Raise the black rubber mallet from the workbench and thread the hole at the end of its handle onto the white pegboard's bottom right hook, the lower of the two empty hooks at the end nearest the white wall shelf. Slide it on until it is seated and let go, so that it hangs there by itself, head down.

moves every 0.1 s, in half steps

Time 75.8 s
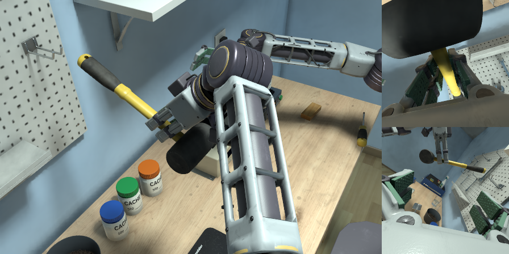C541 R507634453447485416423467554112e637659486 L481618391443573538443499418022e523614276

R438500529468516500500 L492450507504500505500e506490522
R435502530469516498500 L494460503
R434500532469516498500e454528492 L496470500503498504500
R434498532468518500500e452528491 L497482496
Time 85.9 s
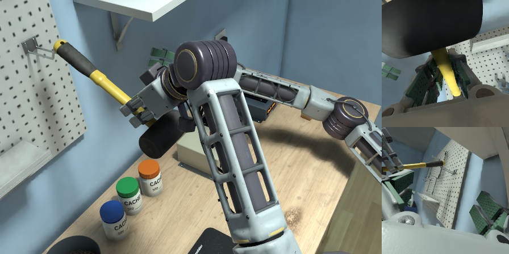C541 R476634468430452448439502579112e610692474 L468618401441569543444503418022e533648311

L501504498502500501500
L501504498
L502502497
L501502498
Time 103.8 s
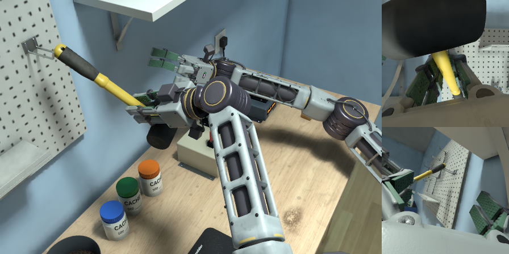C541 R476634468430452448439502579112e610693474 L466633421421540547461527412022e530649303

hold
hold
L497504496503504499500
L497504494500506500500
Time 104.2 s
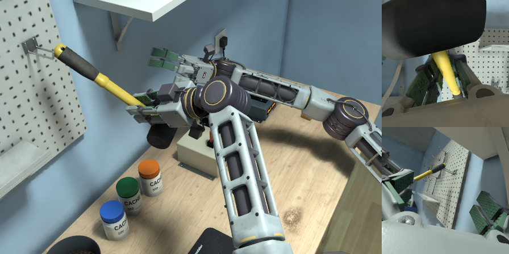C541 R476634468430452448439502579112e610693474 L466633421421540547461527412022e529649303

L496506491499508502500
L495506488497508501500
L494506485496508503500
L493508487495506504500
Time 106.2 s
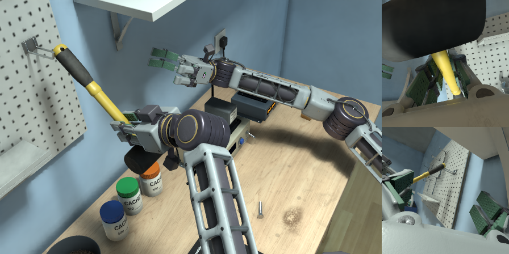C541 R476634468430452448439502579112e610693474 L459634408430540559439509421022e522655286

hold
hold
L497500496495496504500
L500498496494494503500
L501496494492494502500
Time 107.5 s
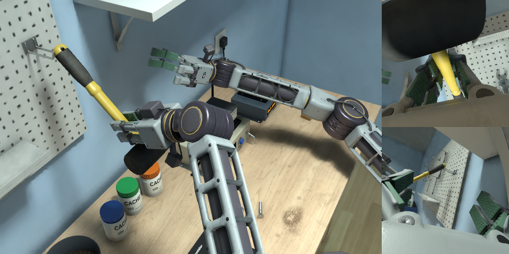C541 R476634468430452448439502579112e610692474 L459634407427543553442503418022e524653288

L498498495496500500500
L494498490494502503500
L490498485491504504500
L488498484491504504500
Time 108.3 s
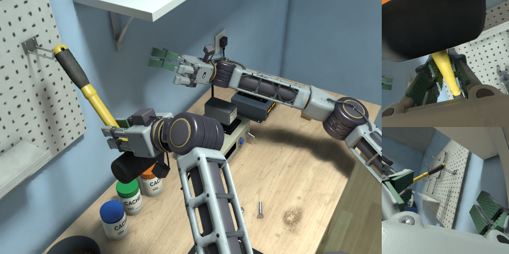C541 R476634468430452448439502579112e610693474 L455634402428542555436492423022e522656284

L483502486487504507500
L481500485486504508500
L481500485485502510500
L483500486488502509500
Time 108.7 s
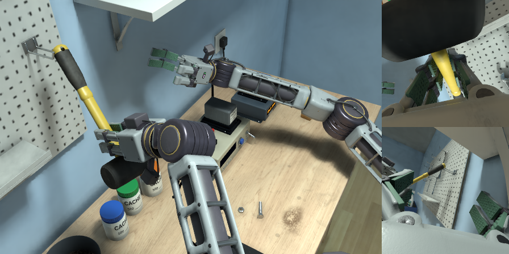C541 R476634468430452448439502579112e610693474 L452634398429543556433484427022e520657282

L484500488488502509500
L484498488488502509500
L488498489488502509500
L489498491491500508500
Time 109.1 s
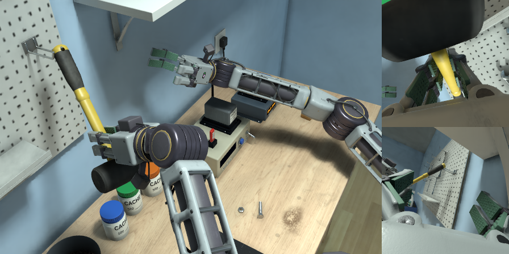C541 R476634468430452448439502579112e610693474 L449633396430543557431478431022e519659281

hold
L497498498
hold
L498498499495498504500
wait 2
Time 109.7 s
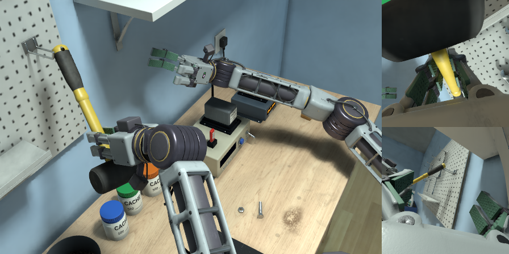C541 R476634468430452448439502579112e610693474 L448633395429543556431477431022e519659281

L503500504496496503500
L507502508500494500500
L510504510503492499500e508490511
L509504512504494497500e508492511
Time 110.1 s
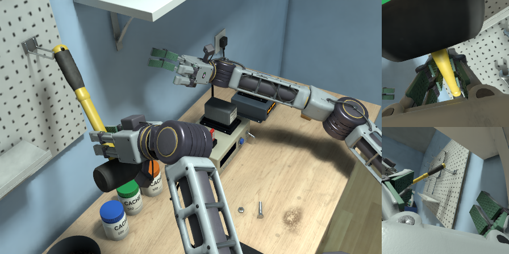C541 R476634468430452448439502579112e610693474 L450634397427542553435478428022e521657282

L511504513505496496500
L513506517507496495500
L513506519508496493500
L513504519509496492500
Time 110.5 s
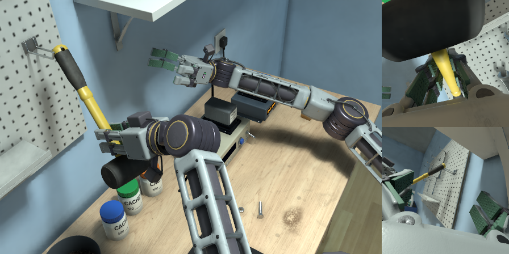C541 R476634468430452448439502579112e610693474 L452634399425541551438481424022e522655284

L513506521509496492500
L515506522511496492500
L516506525512496491500
L516506525512496491500
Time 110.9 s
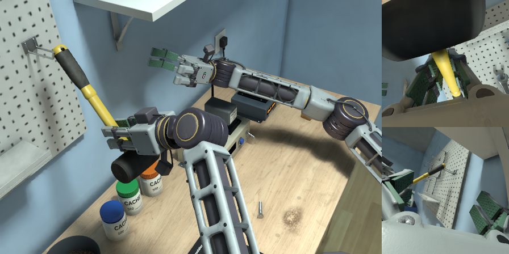C541 R476634468430452448439502579112e610693474 L455635404423541549443490418022e523654287

L515504527512496491500
L515504527512496491500
L514502528512494491500
L514502528512494491500
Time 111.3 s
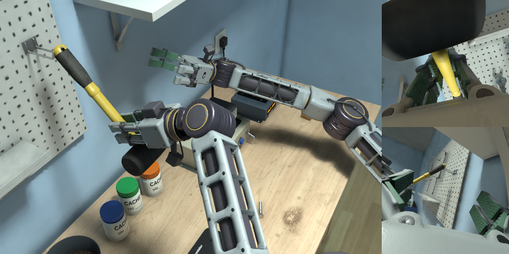C541 R476634468430452448439502579112e610693474 L458635408421541546449498414022e525652291

L514502528512496491500
L512500527512496491500
L512500527512496491500
L512500527511496492500
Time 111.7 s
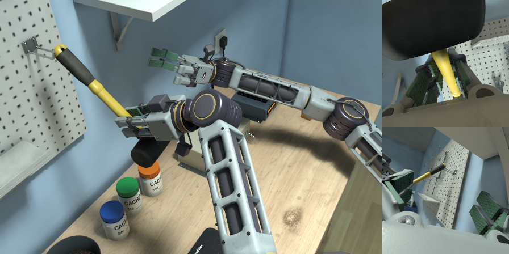C541 R476634468430452448439502579112e610693474 L461635413420542544455507411022e527651297

L512500527511496492500
L512498527511496492500
L511498525511496492500
L510498524511498492500
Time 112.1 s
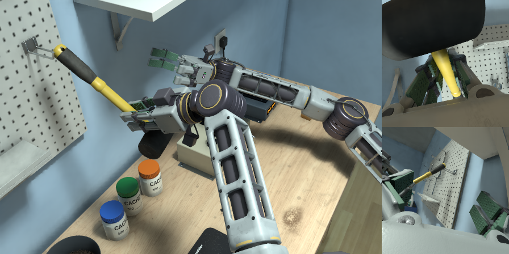C541 R476634468430452448439502579112e610693474 L463635418419542541461514409022e529650302

L510498524511498492500
L510498524511498492500
L508498523511498492500e506500522
L507498520508498493500e506502522
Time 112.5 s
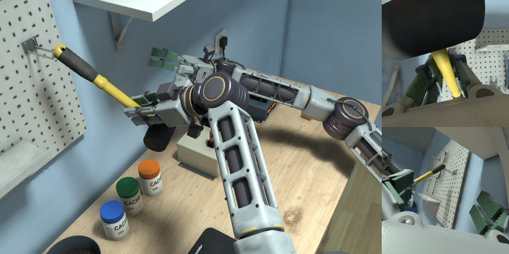C541 R476634468430452448439502579112e610693474 L465634422419543540466521408022e531649307

L506496517508500493500
L506498515507500495500
hold
L503500506
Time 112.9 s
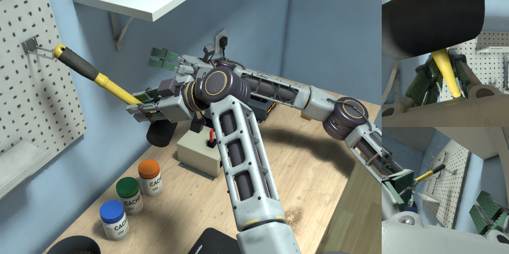C541 R476634468430452448439502579112e610693474 L465634424419543539469524408022e532649311

hold
hold
L498502499501506498500
L497502494498508499500
L495504488496510503500
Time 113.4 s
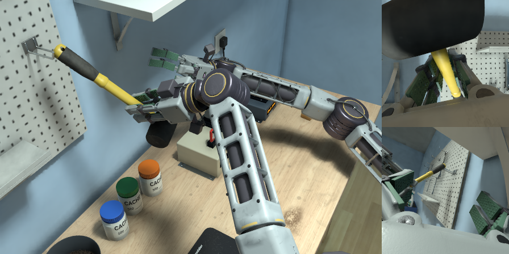C541 R476634468430452448439502579112e610693474 L465634423419543540467524409022e531649309

L493506487494510503500
L493506484492510502500
L491506483491508504500
L489508482490508506500
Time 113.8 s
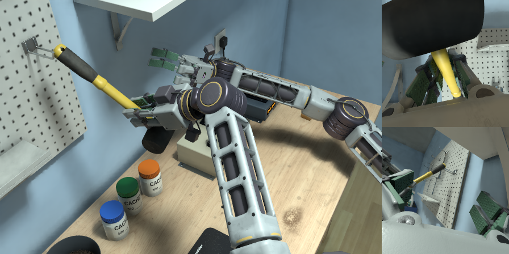C541 R476634468430452448439502579112e610693474 L464635420421542545460520411022e529650304

L488508480487508507500
L488508477487508507500
L487506479487508507500
L487506479487508507500
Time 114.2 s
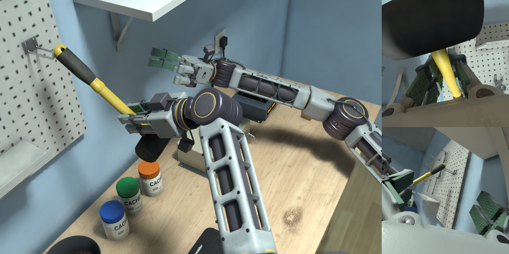C541 R476634468430452448439502579112e610693474 L462635416422541547454514412022e527651298

L485504478487508507500
L483504477487508507500
L482504479487510507500
L481504478486510508500
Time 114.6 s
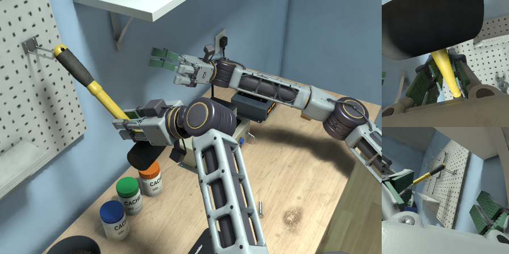C541 R476634468430452448439502579112e610693474 L459636411424541550447506415022e524653293

L479502477486510508500
L481502478486508508500
L480502479486508508500
L480502479486508508500
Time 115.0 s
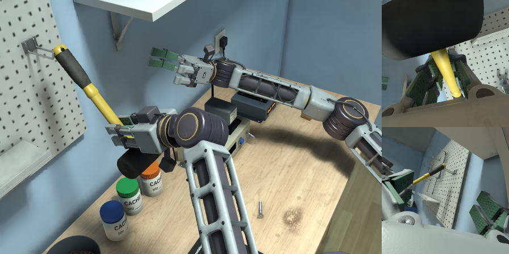C541 R476634468430452448439502579112e610693474 L456636406426541553441497419022e522655288

L478500478487508507500
L479500481487508507500e495506493
L479500481487508507500e495506493
L480500482487506507500e494508494
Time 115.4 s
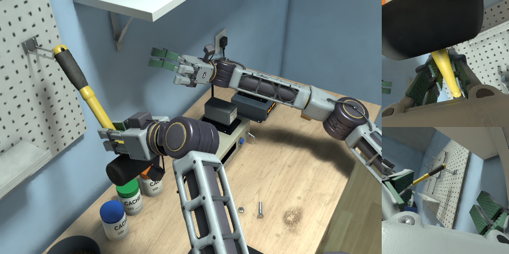C541 R476634468430452448439502579112e610693474 L453636402427541555436490423022e521656284

L479502484489506508500e493508496
L481500485489506508500
L481500485488506505500
L484502488490504506500
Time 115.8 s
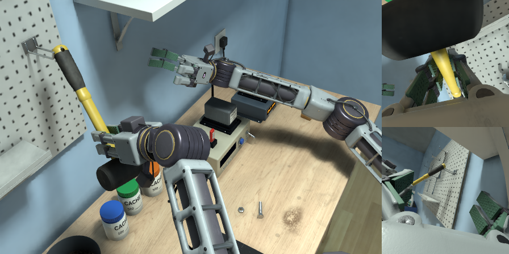C541 R476634468430452448439502579112e610693474 L450635399430542558432483429022e520658282

L484500488490504506500
L485500489490502506500
L485500489490502506500
hold
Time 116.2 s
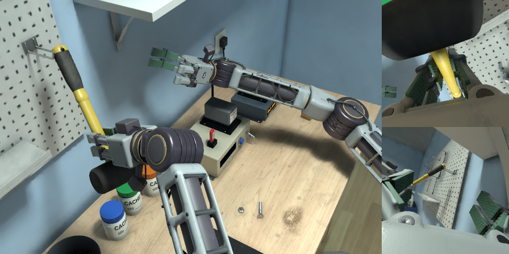C541 R476634468430452448439502579112e610693474 L448635397431542558430480432022e519659281

hold
hold
L498504503497496501500
L503506506500494500500
L506506510501492498500
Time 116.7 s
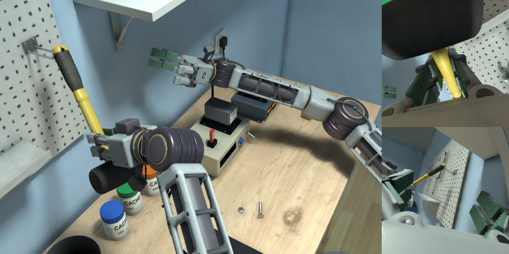C541 R476634467430452448439502579112e610693474 L448635397430542558431479431022e519659281

L508508514504492497500
L512508516506492494500
L513508519508492493500
R501498498 L512508520508492493500
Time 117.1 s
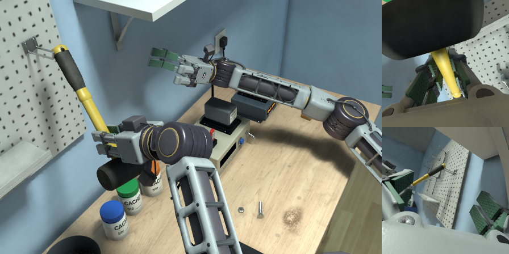C541 R476634468430452448439502579112e610693474 L450636400427541555435483426022e520658282

L513508521508494493500
L514508524510494490500
L514508524510494490500
L513506526512494491500
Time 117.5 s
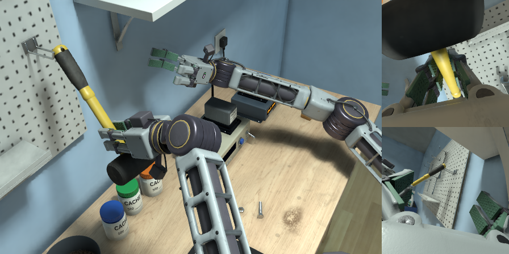C541 R476634467430452448439502579112e610693474 L453637404425540552440491421022e521656285

L513506526512494491500
L515504527512494491500
L514504528512494491500
L514504528512494491500
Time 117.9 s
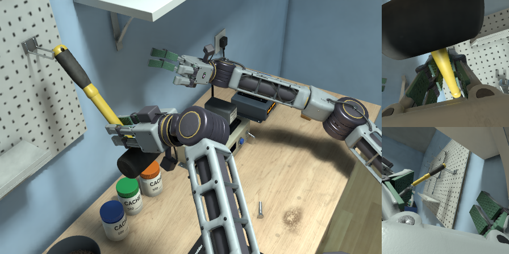C541 R476634467430452448439502579112e610693474 L456637408424540551444498417022e523654289

L514504528512494491500
L513502530512494491500e508494527
L513502530512494491500
L511500529512494491500
